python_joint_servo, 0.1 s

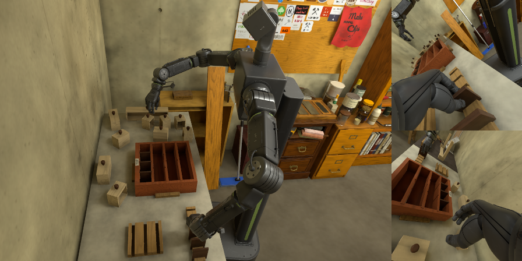R joints 61 50 -75 93 93 -51 -37, 526 -162 230, 0 0 -100, 36 93 0, 30, tips 13 18 105, 20 61 105, 5 61 105, -8 34 55, -18 33 50. L joints 7 82 -62 81 146 -45 -128, 261 451 63, 0 0 -100, -19 98 0, 3, tips 12 -28 105, 20 -43 106, 5 -44 105, -8 -33 54, -18 -32 49. Torso joints 941. Base. Camera 338 1079 1068, -3 -79 -61, -100 -2 9
right.servo_j([1.065, 0.874, -1.311, 1.615, 1.615, -0.890, -0.638])
right.gripper.move(0.030)
right.move_thumb(0.013, 0.018, 0.105)
right.move_index(0.020, 0.061, 0.105)
right.move_middle(0.005, 0.061, 0.105)
right.move_ring(-0.008, 0.034, 0.055)
right.move_little(-0.018, 0.033, 0.050)
left.servo_j([0.116, 1.424, -1.086, 1.411, 2.550, -0.784, -2.239])
left.gripper.move(0.003)
left.move_thumb(0.012, -0.028, 0.105)
left.move_index(0.020, -0.043, 0.106)
left.move_middle(0.005, -0.044, 0.105)
left.move_ring(-0.008, -0.033, 0.054)
left.move_little(-0.018, -0.032, 0.049)
torso.move(0.941)
base.move(0.000, 0.000, 0.000)

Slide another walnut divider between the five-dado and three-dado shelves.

right.move_thumb(0.013, 0.017, 0.104)
right.move_middle(0.006, 0.061, 0.105)
left.servo_j([0.114, 1.465, -1.081, 1.459, 2.558, -0.777, -2.225])
left.gripper.move(0.000)
left.move_thumb(0.015, -0.052, 0.095)
left.move_index(0.018, -0.034, 0.102)
left.move_middle(0.004, -0.038, 0.101)
left.move_ring(-0.008, -0.033, 0.052)
left.move_little(-0.017, -0.032, 0.048)
